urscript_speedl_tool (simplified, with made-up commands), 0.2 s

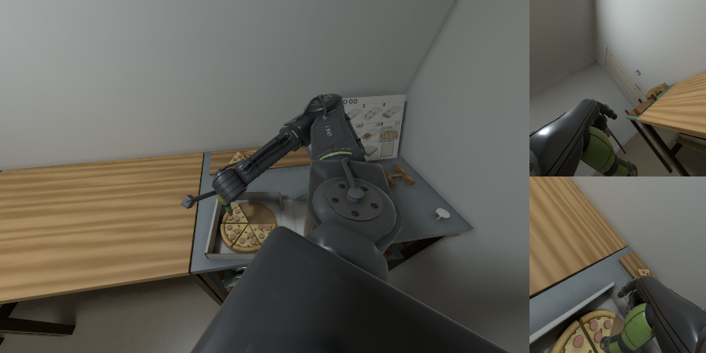R -132 520 366, 3 100 1, -42 0 91, 49, tips 15 3 124, 15 91 126, 7 43 74, -10 40 66, -21 39 60. L -518 441 -79, -68 71 21, 67 71 -22, 57, tips 15 2 125, 15 -96 126, 6 -44 74, -10 -40 66, -21 -39 60. Base. Head -57 47. Camera 1443, 0 73 68, 100 0 0

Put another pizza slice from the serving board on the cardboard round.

right: speedl(in_tool([-0.144, 0.192, 0.007, -0.04, -0.08, -0.31]), a=5)
right: rq_move(125)
right: set_thumb([0.000, 0.000, 0.000])
right: set_index([0.000, 0.000, 0.000])
right: set_middle([0.000, 0.000, 0.000])
right: set_ring([0.000, 0.000, 0.000])
right: set_little([0.000, 0.000, 0.000])
left: speedl(in_tool([0.000, -0.001, 0.002, 0.00, 0.00, 0.00]), a=5)
left: rq_move(104)
left: set_thumb([0.000, 0.000, 0.000])
left: set_index([0.000, 0.000, 0.000])
left: set_middle([0.000, 0.000, 0.000])
left: set_ring([0.000, 0.000, 0.000])
left: set_little([0.000, 0.000, 0.000])
set_base([0.000, 0.000, 0.00])
set_head([0.00, 0.00])
